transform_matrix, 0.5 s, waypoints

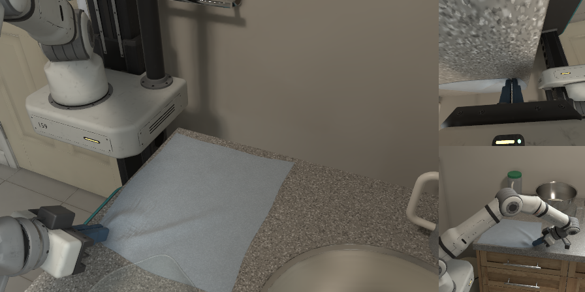R 446 369 17, -77 9 -63, -12 -99 0, 3. Camera 727 708 490, -72 -33 -61, -41 91 -1
matrix: 0.624 -0.117 -0.772 0.446 -0.073 -0.993 0.091 0.369 -0.778 0.000 -0.629 0.017; gripper: 0.003

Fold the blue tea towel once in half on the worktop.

matrix: 0.822 -0.118 -0.557 0.415 -0.098 -0.993 0.066 0.369 -0.561 0.000 -0.828 0.050; gripper: 0.005
